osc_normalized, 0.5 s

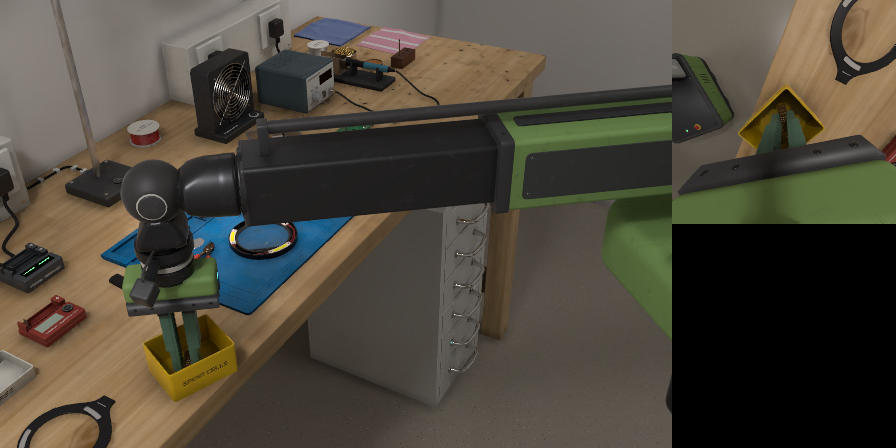R 140 783 25, 0 0 -100, 13 99 0, 12. Camera -670 744 748, 81 -17 -55, -23 -97 -4

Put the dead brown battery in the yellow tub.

[0.003, -0.001, -0.001, 0.000, 0.000, 0.000, 0.52]
